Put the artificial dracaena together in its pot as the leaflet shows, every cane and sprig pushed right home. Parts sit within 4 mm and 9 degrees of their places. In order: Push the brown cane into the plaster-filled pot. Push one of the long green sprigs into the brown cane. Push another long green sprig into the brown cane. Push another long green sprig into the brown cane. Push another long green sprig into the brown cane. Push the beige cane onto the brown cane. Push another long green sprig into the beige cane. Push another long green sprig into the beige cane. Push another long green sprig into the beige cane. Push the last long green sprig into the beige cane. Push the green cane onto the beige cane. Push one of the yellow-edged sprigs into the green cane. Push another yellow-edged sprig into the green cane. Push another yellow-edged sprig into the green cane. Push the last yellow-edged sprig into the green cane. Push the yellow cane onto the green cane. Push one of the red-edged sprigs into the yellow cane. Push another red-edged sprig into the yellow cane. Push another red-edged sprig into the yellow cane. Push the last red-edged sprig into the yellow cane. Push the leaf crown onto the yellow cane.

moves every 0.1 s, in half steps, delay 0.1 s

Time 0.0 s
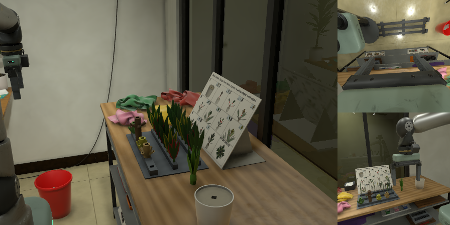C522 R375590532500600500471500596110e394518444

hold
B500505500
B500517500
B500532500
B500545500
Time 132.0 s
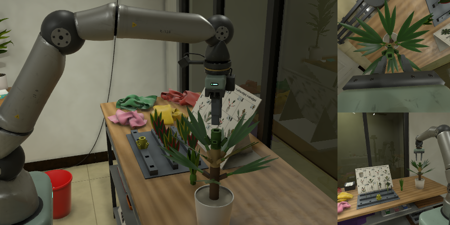C522 R531591472503600500523499597040e440530458

R500520598499488488500
R497528601499488488480
R494532602501490489500
R492536601501490489500
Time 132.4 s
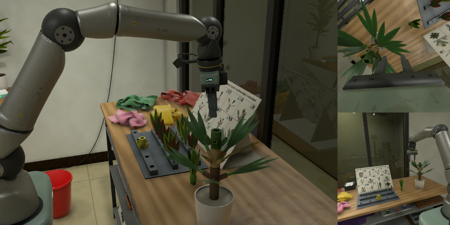C522 R531595492511599500515498599025e439529464

R489536599499488488500
R487536598499488488500
R486538600501488489500
R484538599501488489500
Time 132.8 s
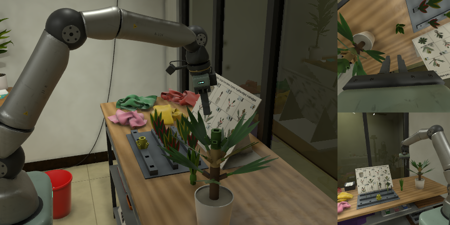C522 R528603514519598501506498600020e439530472

R481540598501490489500
R479540597501490489500
R477538596501488489500
R475540595499488488500
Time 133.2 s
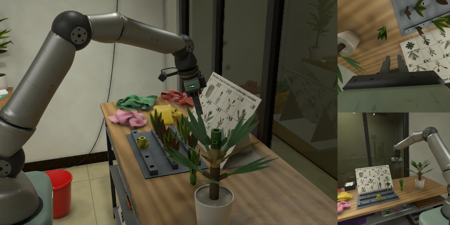C522 R524611536527596503498497600020e439533481

R473540594501488489500
R471540595501488489500
R471538595502490487500e499522547
R468540596502490487500
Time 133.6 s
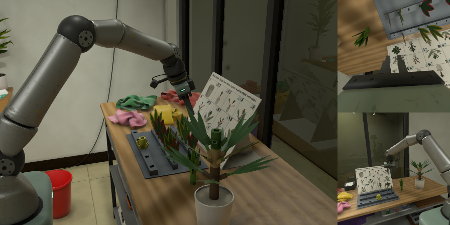C522 R519620557534594506488498599020e439537492

R467540593501488489500
R467538593501488489500
R467538593501490489500
R469540590501490489500
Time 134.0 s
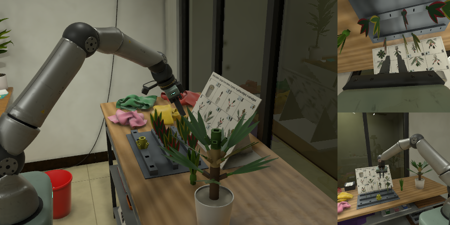C522 R511629578541591510480499598020e438543504

R473538576503490490500
R482532558502492492500
R492522538501494494500
R497516523
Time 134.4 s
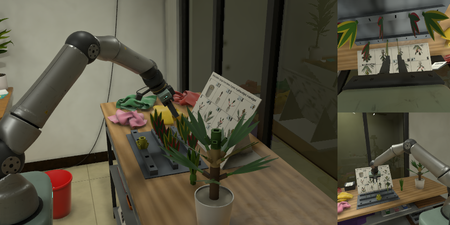C522 R505637595547587513473500596020e435551515

R500508509
hold
hold
R504508500
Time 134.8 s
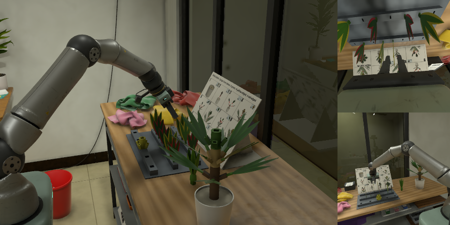C522 R505640598548587514472500596020e435553518

R510518503
R520534505
R527546509
R530552508
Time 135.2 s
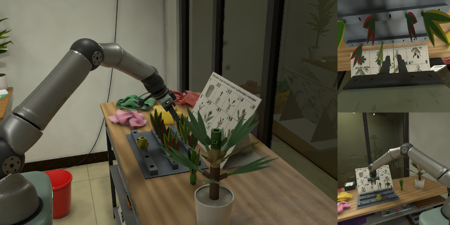C522 R508645599548587514472500596020e437556519

R528548507
R520536505
R512522504
R505510503
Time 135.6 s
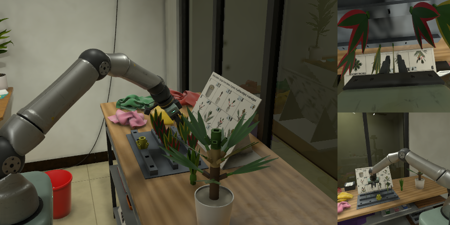C522 R513654600548587514472500596020e441565523

hold
hold
R498498499500500500480
hold
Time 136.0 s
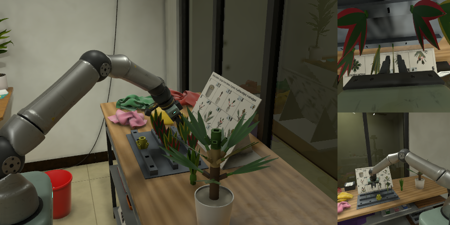C522 R514655600548587514472500596019e442566523

R500500500
hold
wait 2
R500490500
R500476500
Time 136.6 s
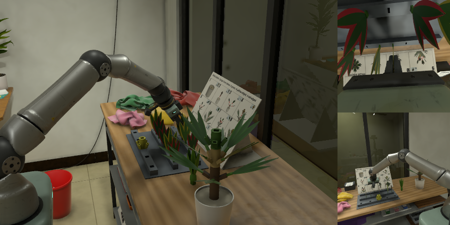C522 R514655600548587514472500596002e442566523

R500458500
R496444500500502500500
R483430494498506504500
R470418483496510504500
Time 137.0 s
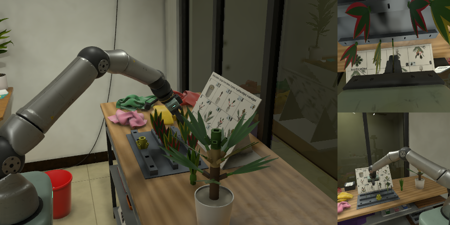C522 R513647600548587514472500596002e440562521

R462416463492514503500e474446471
R460422440487516503500
R475430420485514504500
R489436410486514502500
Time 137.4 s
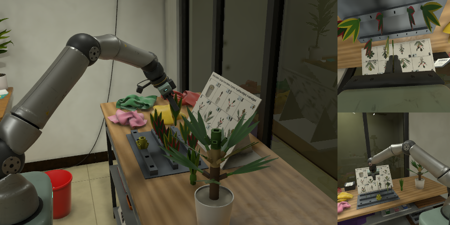C522 R506629592547588505482505598002e435550515

R506442402486512502500
R516444401486510502500
R525448401487510500500
R527450400487510500500
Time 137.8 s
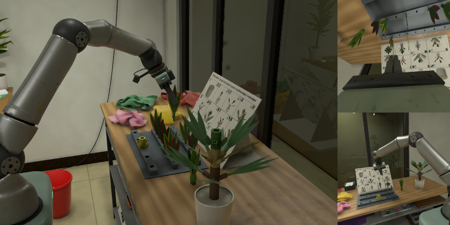C522 R506615572546589492490514598002e430539505

R531450402487510500500
R535450401487510500500
R535454403487508500500
R537456402489508499500
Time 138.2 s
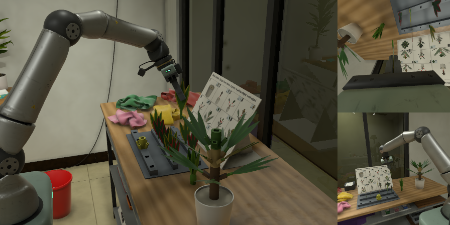C522 R513604550545587480497524597002e428533496

R539454403489508499500
R539456403489508499500
R539458403487508498500
R538460401487510498500
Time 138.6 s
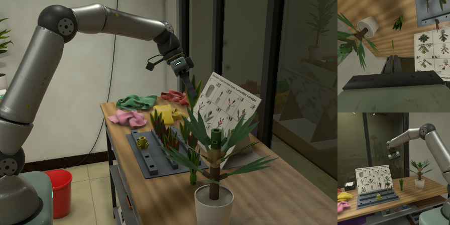C522 R521594529544585470503532595002e428529488

R538462401487510498500
R538466401487510500500
R539470399487510500500
R535476401486512497500
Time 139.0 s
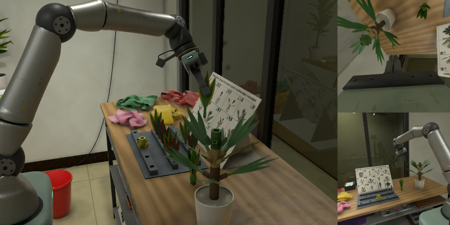C522 R530586506542581459510540591002e429528483

R527486413484514496500
R519498431485512499500
R510508453488510501500
R501514471494506499500
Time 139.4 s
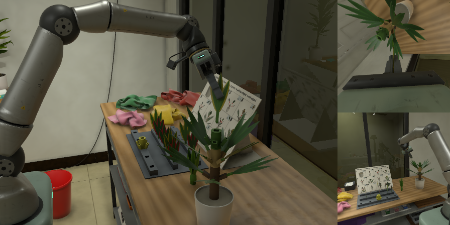C522 R536583487538576447518550585002e432529481

R498514486496502498500
R497510492
R499506497
hold
